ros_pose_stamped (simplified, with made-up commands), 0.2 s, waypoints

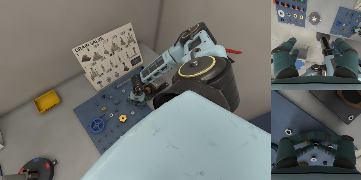R 305 -348 -1, 0 0 -100, -92 -39 0, 0, tips 19 -6 109, 19 7 109, -19 11 109, -19 -12 109. L 394 240 641, 0 0 -100, 0 -100 0, 100, tips 19 58 131, 19 -58 131, -19 -58 131, -19 58 131. Base. Head -52 58. Camera 95 -55 727, 33 -42 -85, -79 -61 0
right_pose: {position: {x: 0.3052, y: -0.3483, z: -0.0011}, orientation: {x: -0.833, y: 0.554, z: 0.000, w: 0.000}}
right_gripper: {position: 0.0000}
right_thumb: {thumb_x: 0.0187, thumb_y: -0.0063, thumb_z: 0.1086}
right_index: {index_x: 0.0186, index_y: 0.0068, index_z: 0.1086}
right_middle: {middle_x: -0.0186, middle_y: 0.0114, middle_z: 0.1091}
right_ring: {ring_x: -0.0186, ring_y: -0.0123, ring_z: 0.1091}
left_pose: {position: {x: 0.3936, y: 0.2403, z: 0.6408}, orientation: {x: -1.000, y: 0.000, z: 0.001, w: 0.000}}
left_gripper: {position: 0.1000}
left_thumb: {thumb_x: 0.0186, thumb_y: 0.0580, thumb_z: 0.1309}
left_index: {index_x: 0.0186, index_y: -0.0582, index_z: 0.1309}
left_middle: {middle_x: -0.0186, middle_y: -0.0582, middle_z: 0.1309}
left_ring: {ring_x: -0.0186, ring_y: 0.0580, ring_z: 0.1308}
base: {forward: 0.0000, left: 0.0000, turn_left: 0.000}
head: {pan: -0.910, tilt: 1.010}

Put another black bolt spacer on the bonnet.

right_pose: {position: {x: 0.3040, y: -0.3491, z: 0.0122}, orientation: {x: -0.833, y: 0.554, z: 0.000, w: 0.000}}
right_thumb: {thumb_x: 0.0187, thumb_y: -0.0052, thumb_z: 0.1081}
right_index: {index_x: 0.0186, index_y: 0.0053, index_z: 0.1074}
right_middle: {middle_x: -0.0186, middle_y: 0.0082, middle_z: 0.1079}
right_ring: {ring_x: -0.0186, ring_y: -0.0092, ring_z: 0.1079}
left_pose: {position: {x: 0.3939, y: 0.2400, z: 0.6408}, orientation: {x: -1.000, y: 0.000, z: 0.001, w: 0.000}}
left_gripper: {position: 0.0996}
left_thumb: {thumb_x: 0.0186, thumb_y: 0.0582, thumb_z: 0.1308}
left_index: {index_x: 0.0186, index_y: -0.0578, index_z: 0.1308}
left_middle: {middle_x: -0.0186, middle_y: -0.0578, middle_z: 0.1308}
left_ring: {ring_x: -0.0186, ring_y: 0.0576, ring_z: 0.1307}
base: {forward: -0.0001, left: 0.0000, turn_left: 0.000}
